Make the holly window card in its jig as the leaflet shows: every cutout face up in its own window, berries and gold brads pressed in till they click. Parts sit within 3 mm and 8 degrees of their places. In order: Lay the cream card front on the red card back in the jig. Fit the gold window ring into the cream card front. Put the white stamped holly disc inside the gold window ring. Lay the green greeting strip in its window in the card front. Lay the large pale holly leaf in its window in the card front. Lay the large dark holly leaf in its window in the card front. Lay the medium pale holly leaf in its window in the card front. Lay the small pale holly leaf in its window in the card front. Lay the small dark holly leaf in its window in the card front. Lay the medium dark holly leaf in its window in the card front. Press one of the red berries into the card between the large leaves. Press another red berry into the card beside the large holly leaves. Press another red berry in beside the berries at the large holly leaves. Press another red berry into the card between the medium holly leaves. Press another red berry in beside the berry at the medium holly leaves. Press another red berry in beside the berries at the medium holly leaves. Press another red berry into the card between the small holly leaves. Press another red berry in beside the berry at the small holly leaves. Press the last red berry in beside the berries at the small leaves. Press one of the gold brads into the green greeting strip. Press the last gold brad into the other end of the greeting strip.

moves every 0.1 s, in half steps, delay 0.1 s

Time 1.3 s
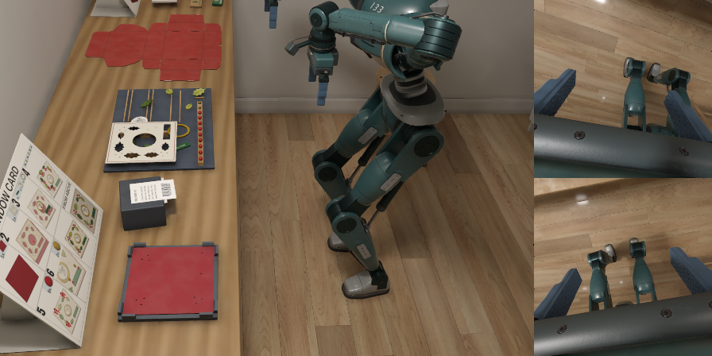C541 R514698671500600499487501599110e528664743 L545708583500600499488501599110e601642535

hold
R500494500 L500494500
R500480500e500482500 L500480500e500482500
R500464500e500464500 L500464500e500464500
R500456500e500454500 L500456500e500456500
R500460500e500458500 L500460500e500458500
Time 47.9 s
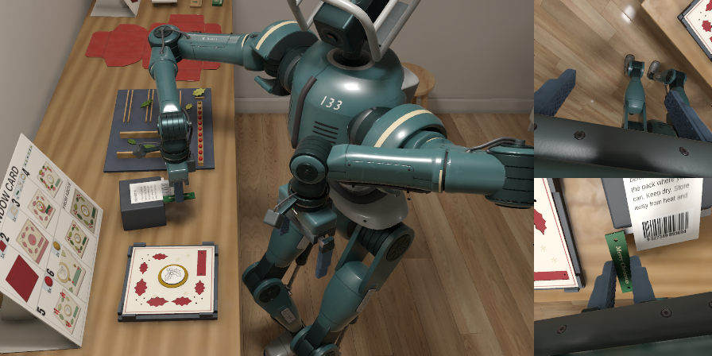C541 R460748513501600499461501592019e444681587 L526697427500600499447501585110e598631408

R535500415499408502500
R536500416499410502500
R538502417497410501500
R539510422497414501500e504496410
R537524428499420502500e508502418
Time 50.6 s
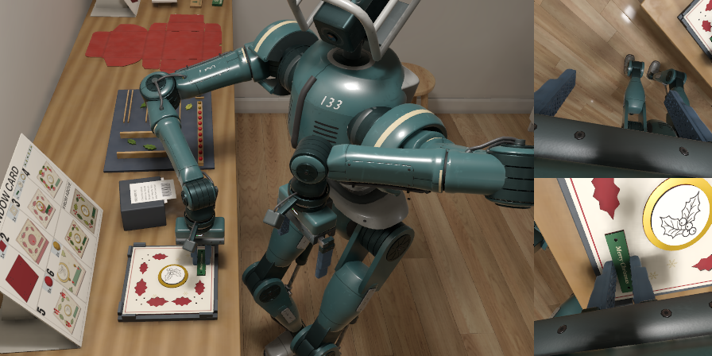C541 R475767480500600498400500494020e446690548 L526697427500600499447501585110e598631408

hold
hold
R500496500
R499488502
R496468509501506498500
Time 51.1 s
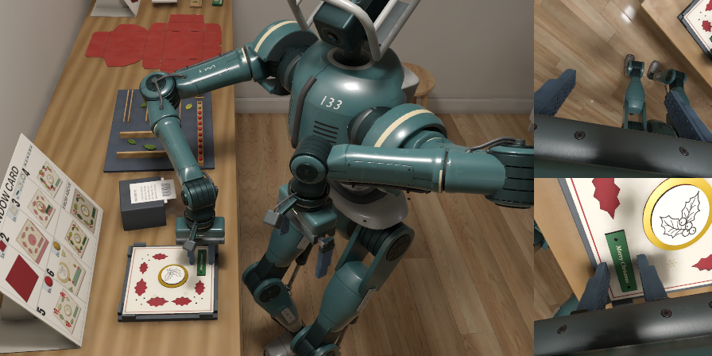C541 R475766481500600498400500494035e446690548 L526697427500600499447501585110e598631408

R490440522501514498500
R477426545503528499500
R465428573504546501500
R454448602507562500500
R445472622509574501500
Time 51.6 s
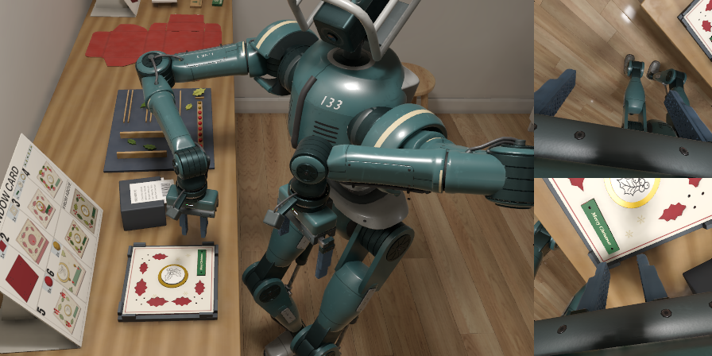C541 R469750493500600500402500520035e442682559 L526697427500600499447501585110e598631408

R446492635509582504500
R447498641509586504500
R452500644508586506500
R456502645510586507500
R462502644512586508500
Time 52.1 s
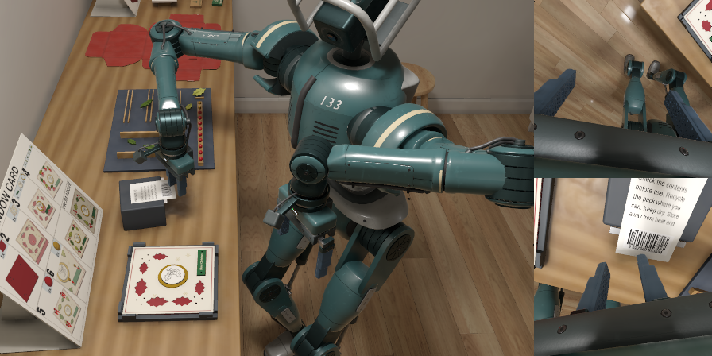C541 R455748529499600508443493582035e446678595 L526697427500600499447501585110e598631408

R466502642510584510500
R470502642509584511500
R476502644508584513500
R480500642509584516500
R486500643509584516500
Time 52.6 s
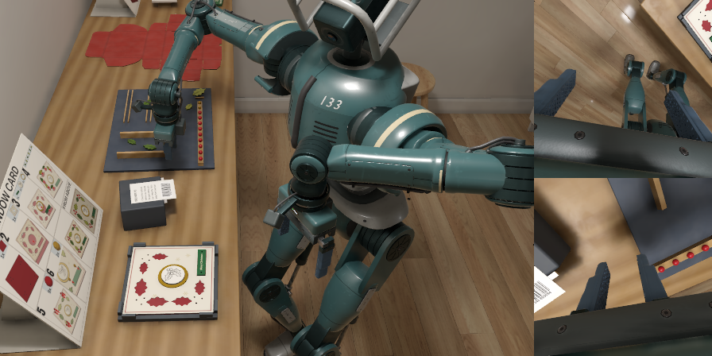C541 R446748567499599516519484597035e466675625 L526697427500600499447501585110e598631408

R491500644509584516500e601482565
R493502644509582518500e599488551
R499502643508582520500e600490542
R503502643508582520500e595490531
R510502645509582523500e589488522
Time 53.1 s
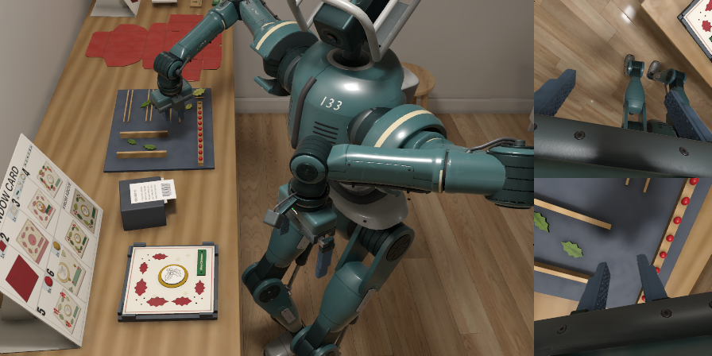C541 R444748606499597524584488553035e494671642 L526697427500600499447501585110e598631408

R514502646509580523500e588496517
R518502646507580525500
R523504647509580526500
R528514643508578527500e564506503
R530530637508574527500e550518501
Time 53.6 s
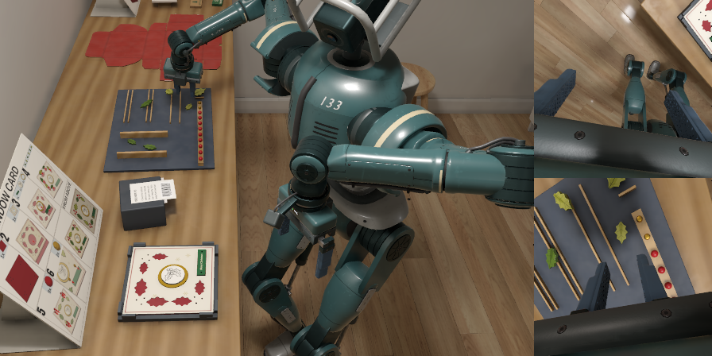C541 R450749650498594533596511474035e519670646 L526697427500600499447501585110e598631408

R529542620506564523500e532524500 Le498502499
R523544591505550518500e516522499
R515540559504532512500e506518499
R508534530504516508500
R502524511502506504500
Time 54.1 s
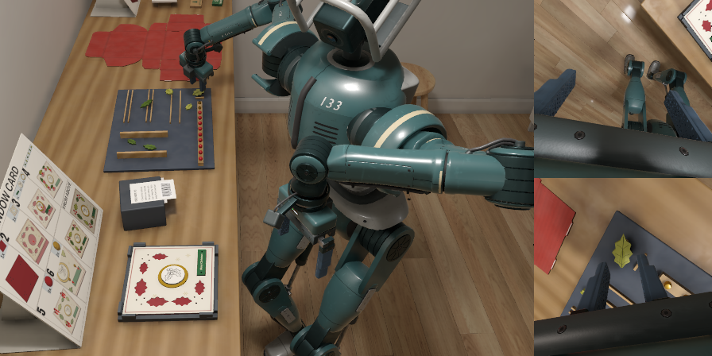C541 R455759671498593537576526440035e524674646 L526697427500600499447501585110e598632408

R501514503
hold
hold
hold
R502504504497500501500
R502506508496500502500
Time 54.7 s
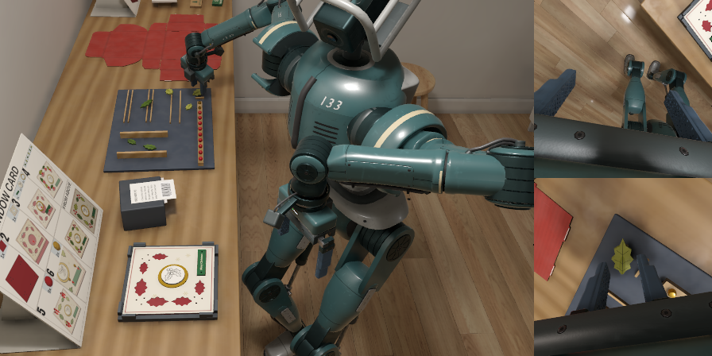C541 R455762672497593538575527439035e523675646 L526697427500600499447501585110e598631408

R500512510
R500516507
R500516507
R499514504
R499510502
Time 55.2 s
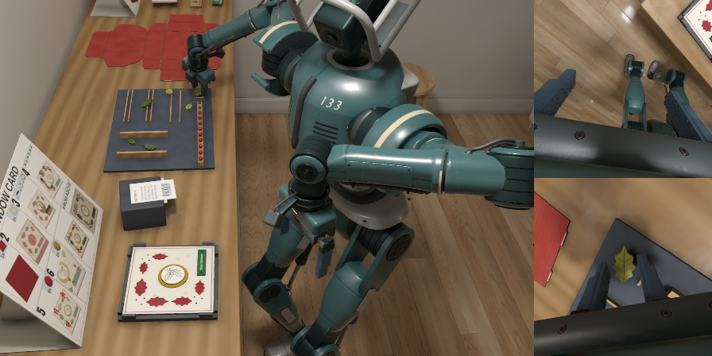C541 R456765674497593536574526438035e523677646 L526697427500600499447501585110e598631408

R499506502
hold
hold
R500500500500500500465
hold
hold
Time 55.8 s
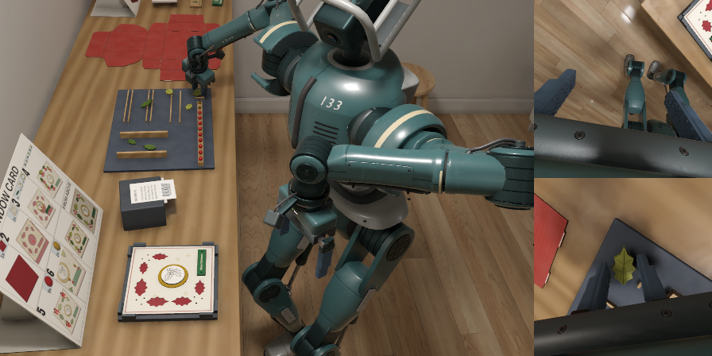C541 R456766674497593536574526438030e522677646 L526697427500600499447501585110e598631408

hold
hold
R501492498
R500480493e513500499
R501452481500498500500
R497430466498496499500
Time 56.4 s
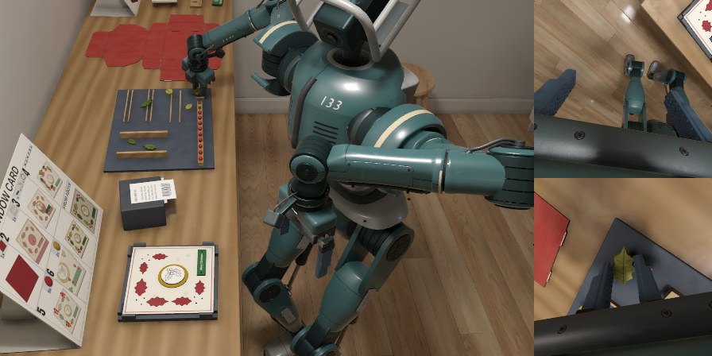C541 R456763673497593536574527439027e524676646 L526697427500600499447501585110e598631408

R496428442498492496500e517476500
R490438416496488495500e509484501
R487462389495486494500e492490502
R485484366493484493500e469494503
R483496352491480492500e451502505
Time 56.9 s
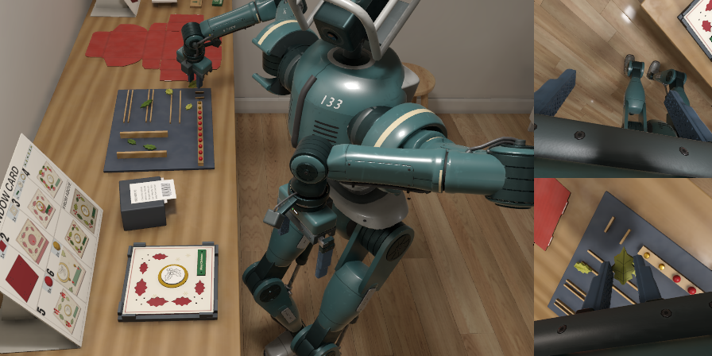C541 R454748652496594533581522445027e524671646 L526697427500600499447501585110e598630408

R486500352491480492500e436506502
R485500349493480493500e419508498
R487500350493480493500e406508491
R487500353493480493500e395508483
R487500350493480493500e383508473
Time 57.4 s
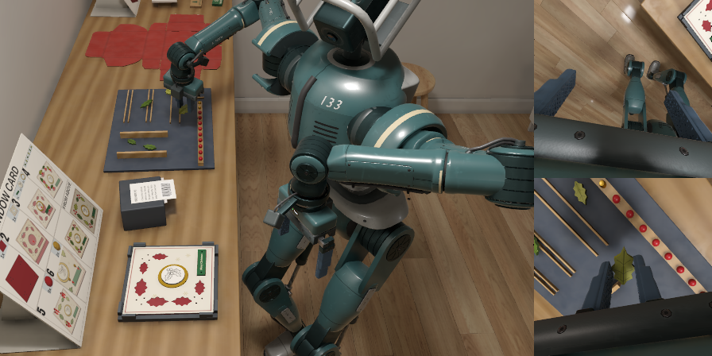C541 R450748616497596527590514459027e508672645 L526697427500600499447501585110e598631408

R486498352492480494500e376506458
R486498352492478494500e372502443
R487500353492478494500
R489500354493480495500
R488498351493480495500
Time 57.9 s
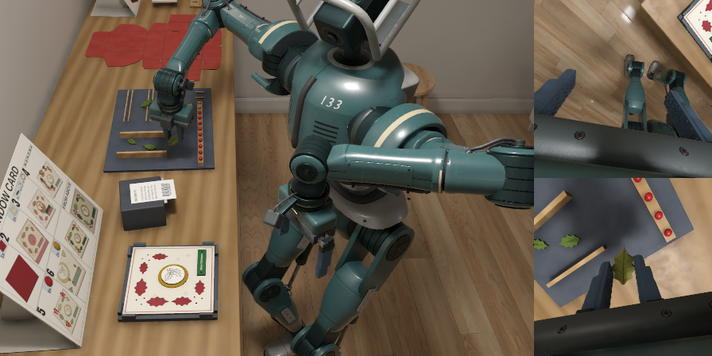C541 R447748576498598520597507476027e475674632 L526697427500600499447501585110e598631408

R488498351491480496500
R488500351491480496500e413496379
R489500350492478497500e426498371
R489498350491478499500e441498370
R491500351489478498500
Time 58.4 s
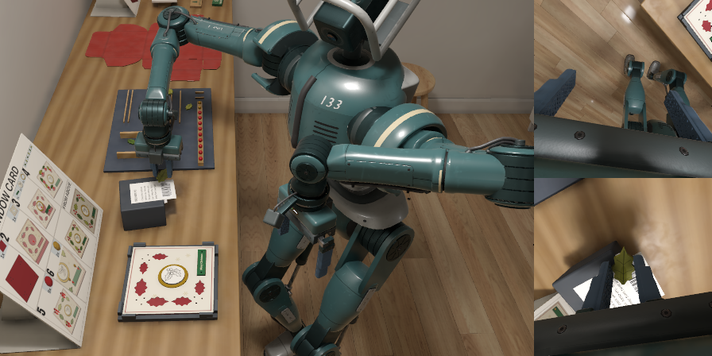C541 R444748535499599514600501495027e448673601 L526697427500600499447501585110e598631408

R489498350491478499500
R491500348491480499500
R491500351491480499500
R493500352491478499500
R492508356491478499500
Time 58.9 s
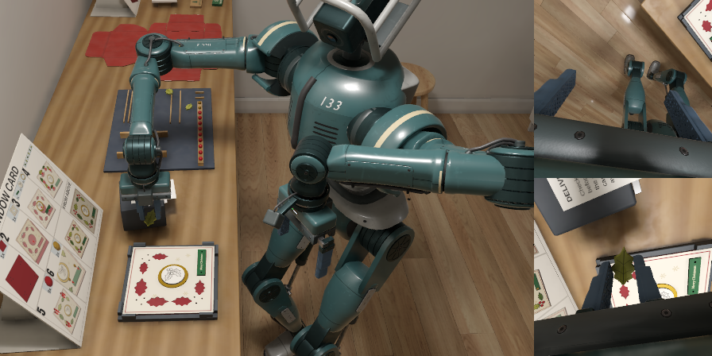C541 R443748495500600507599499514027e441676565 L526697427500600499447501585110e598631408

R491522368490482500500
R493538393492484502500
R494548421494488501500
R495552455496494502500
R495550479
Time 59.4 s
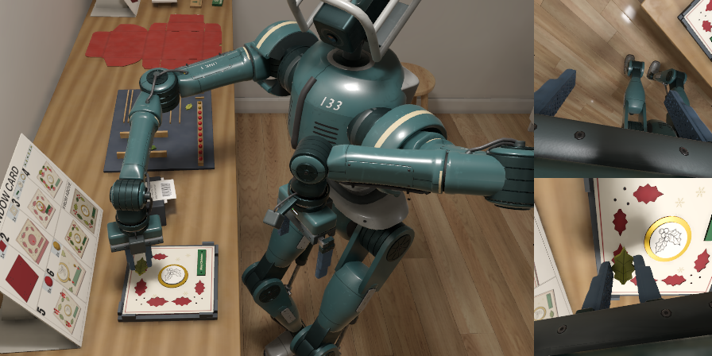C541 R442755464501600501596499529027e449683536 L526697427500600499447501585110e598631408

R492540497499498502500
R494528501
R497516501
R500510500
hold
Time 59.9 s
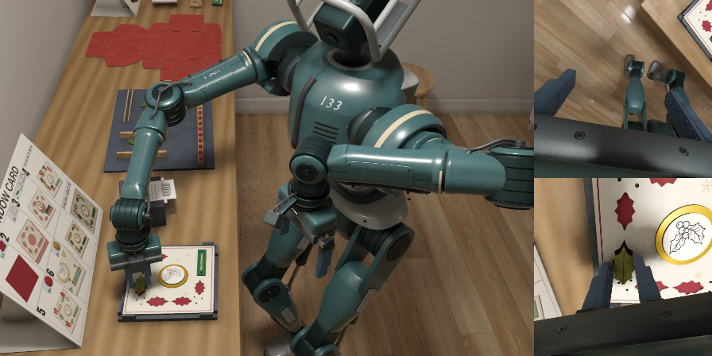C541 R442765461501600500595500531027e452688533 L526697427500600499447501585110e598631408

hold
hold
R499502502
R499504504
R499508504
R499508502
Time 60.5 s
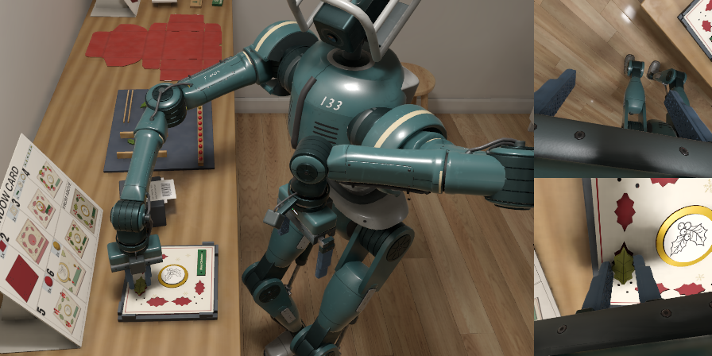C541 R442766461500600500595500531027e452688533 L526697427500600499447501585110e598631408

R500508500
R500506500
hold
hold
hold
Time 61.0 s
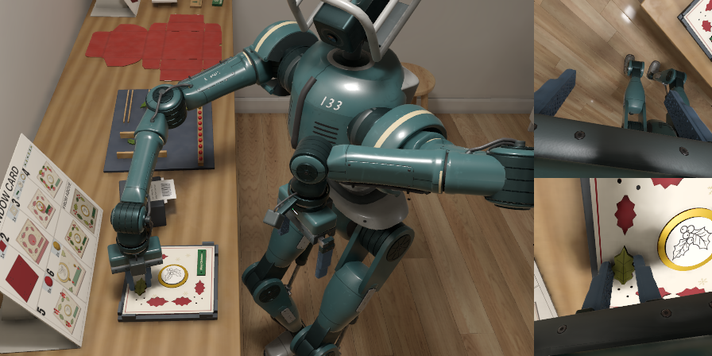C541 R442767461500600500595500531027e452689533 L526697427500600499447501585110e598631408

R500500500500500500515
R500500500500500500509
hold
hold
R500496500
R500486500
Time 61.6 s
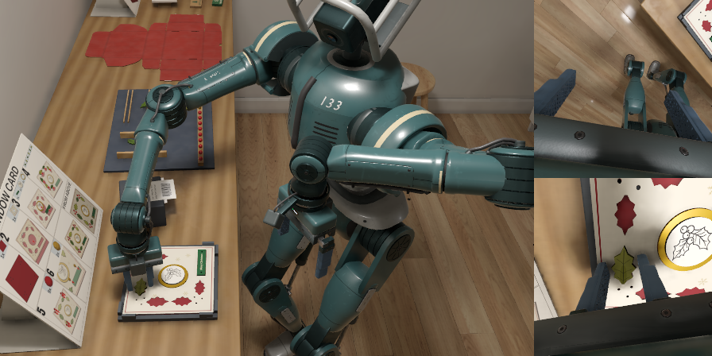C541 R442767461500600500595500531036e452689533 L526697427500600499447501585110e598631408

R499464512500502500500
R496436527501504498500
R491422555499508497500
R489428587501512496500e461452592
R483450620502514494500e464462619
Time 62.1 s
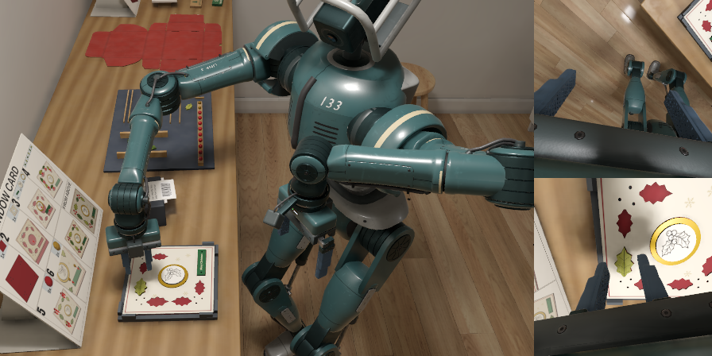C541 R441755467501600500596499528036e447682541 L526697427500600499447501585110e598631408

R480474642503518492500e475478636
R478494652503520492500e488488645
R478500655503520492500
R480502656503520492500
R479500658503520492500
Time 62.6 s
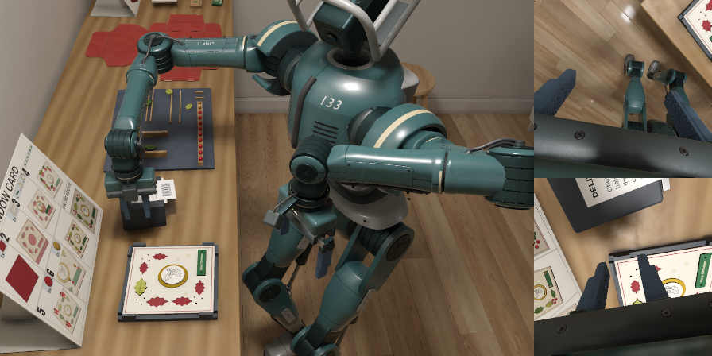C541 R435748504506600500599494512036e442676577 L526697427500600499447501585110e598631408

R477502657503518492500
R478504655504518491500
R477504657504520491500
R478502655505520493500
R478500652505520493500
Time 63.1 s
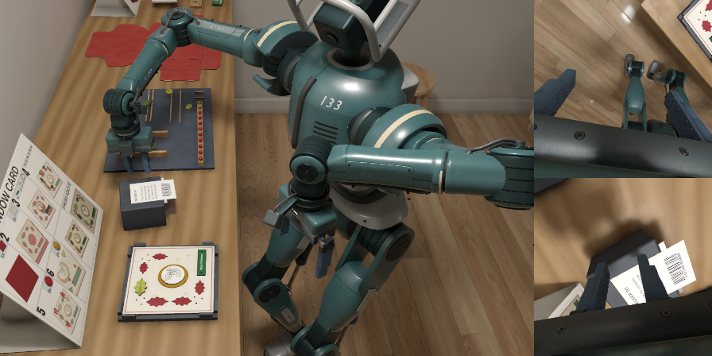C541 R428748545513599501599487494036e454675611 L526697427500600499447501585110e598631408

R477500654505520493500
R476500651505518493500
R478502652505518493500
R477502654506520495500
R477500654506520495500
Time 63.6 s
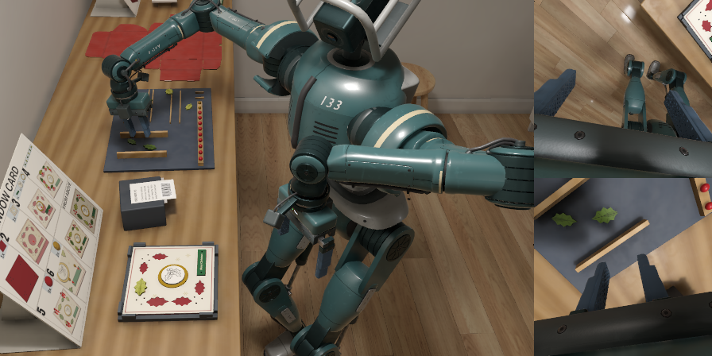C541 R422748586519598502595482476036e470674629 L526697427500600499447501585110e598631408

R477500654506518495500
R475502653506518495500
R476510648506518495500
R476522637505518496500
R478532623507516497500
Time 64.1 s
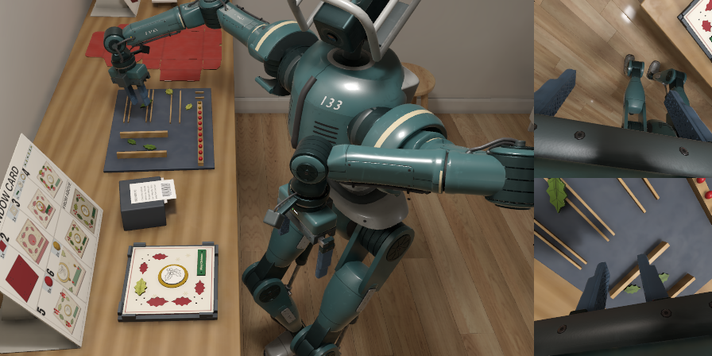C541 R416749627525597502588478458036e474674632 L526697427500600499447501585110e598631408

R482538597507510497500e447518457
R485540572506506499500e443530446
R484532545504504501500e456538448
R494532523
R495522507
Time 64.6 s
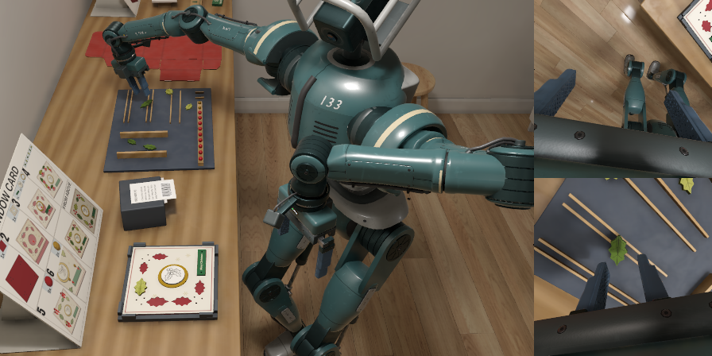C541 R412758651528596503583477449036e462681620 L526697427500600499447501585110e598631408

R497512501502500501500
hold
hold
hold
R501506498505506496505
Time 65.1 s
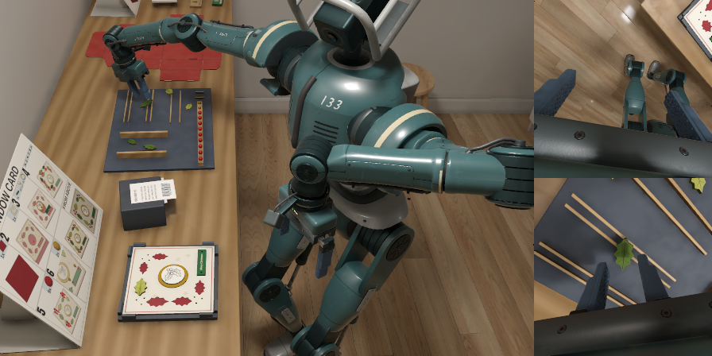C541 R412761652527596503583478449036e460684618 L526697427500600499447501585110e598631408

R502510497509512494500
R505518496
R507522500501504498500
R508522503
R504520501
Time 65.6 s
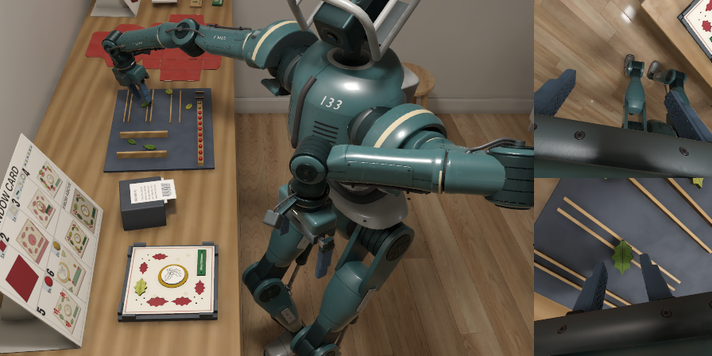C541 R413765652530595505579478443041e458688615 L526697427500600499447501585110e598631408

R503512499
R502508501
hold
hold
hold
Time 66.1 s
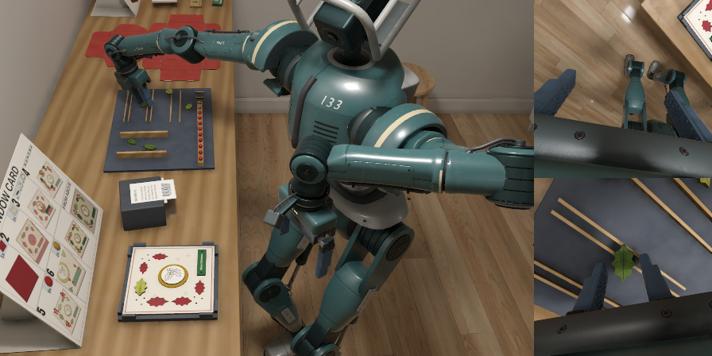C541 R414768652531595505579478443041e458691613 L526697427500600499447501585110e598631408

R500500500500500500460
hold
hold
hold
hold
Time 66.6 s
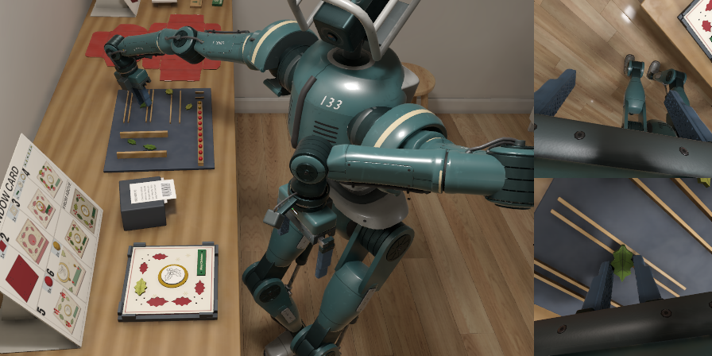C541 R414768652531595505579478443026e458691612 L526697427500600499447501585110e598631408

hold
R500498500
R498490499
R497480498
R497460491500496500500
R500444483498494499500
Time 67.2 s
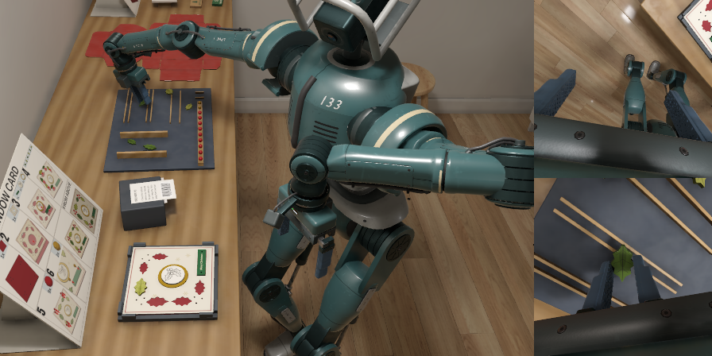C541 R413765652531595505579478443026e459688615 L526697427500600499447501585110e598631408

R503440471496492499500
R508448452493486500500
R514454437492480502500
R519462416489472502500
R523478385486460503500
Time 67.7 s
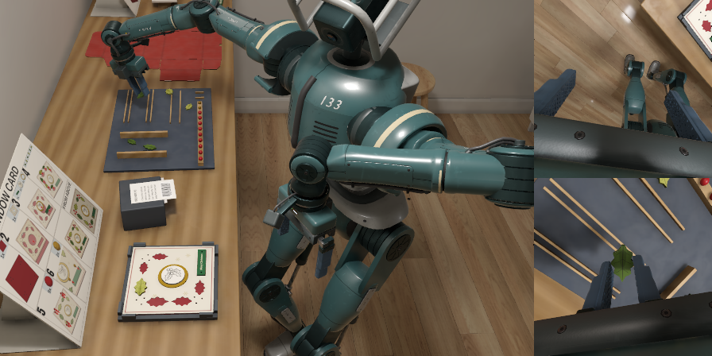C541 R415750640528596505587477456026e469675628 L526697427500600499447501585110e598631408

R530492358486452503500
R531498346484448501500
R532500345483448503500
R532502347483448503500
R533502346486448503500
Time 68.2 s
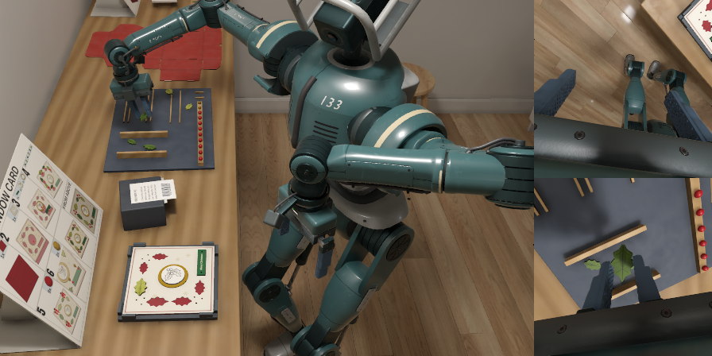C541 R422748602522597504597478500026e475673632 L526697427500600499447501585110e598631408

R532502345486446503500
R529502345486446503500
R531502346488446504500e438504442
R532500347489448505500e434498433
R529498348488448506500
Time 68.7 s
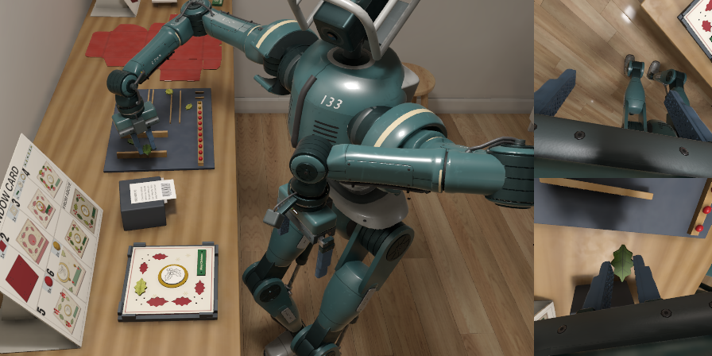C541 R431748561517598503585484549026e463675622 L526697427500600499447501585110e598631408

R530500351489448505500
R531500349491446503500
R529502348491446506500
R528500350493448507500
R530500351493448507500e466504362
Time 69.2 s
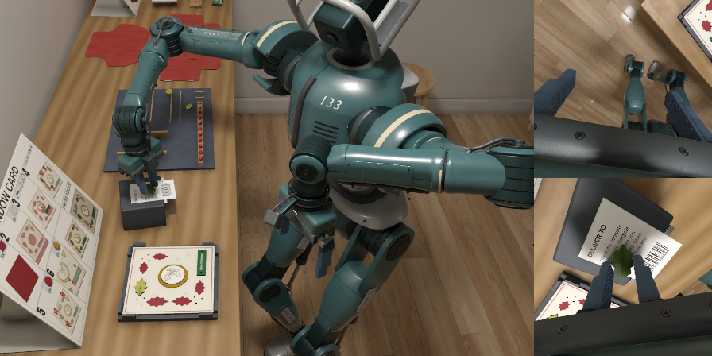C541 R439748521511599502552493585026e446677596 L526697427500600499447501585110e598631408

R529500348493446507500
R528500347493446507500
R528500350494446505500
R528504350495448507500
R527512356495450507500
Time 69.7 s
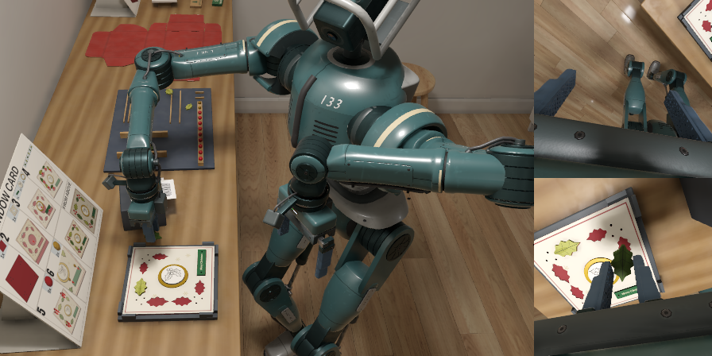C541 R448748480505600501505499600026e442679558 L526697427500600499447501585110e598631408

R524526371495454507500
R518542396495462507500
R510554429497474505500
R503556461498486503500
R499548484
